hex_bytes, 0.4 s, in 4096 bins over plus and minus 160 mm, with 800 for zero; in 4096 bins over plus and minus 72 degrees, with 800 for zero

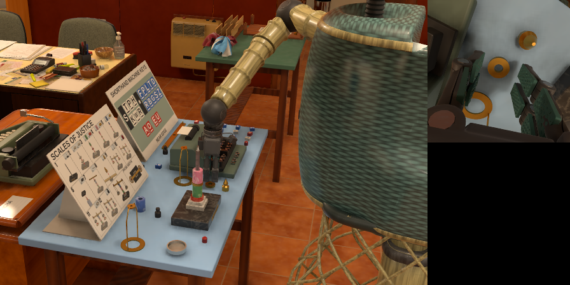R 16 947 1771, -1 100 0, -5 0 -100, 50. Base. Camera 997, 1 42 91, 100 -3 0

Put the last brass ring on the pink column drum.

8007F58408057FF7FC8CE800800800
